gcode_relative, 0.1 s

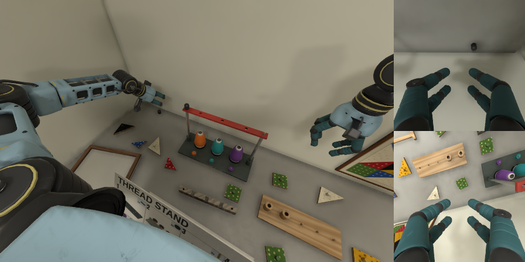R 513 -166 276, 0 0 -100, 25 97 0, 30, tips 19 -23 131, 19 23 131, -19 23 131, -19 -22 131. L 564 496 144, 61 0 -79, -1 100 0, 32, tips 19 24 131, 19 -24 131, -19 -24 131, -19 24 131. Base. Head 28 50. Camera 121 38 630, 56 30 -77, 47 -88 0

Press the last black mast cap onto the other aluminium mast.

T2 G91 G1 X4.3 Y7.7 Z-14.4 A0.0 B-2.2 C-0.1 S32.8
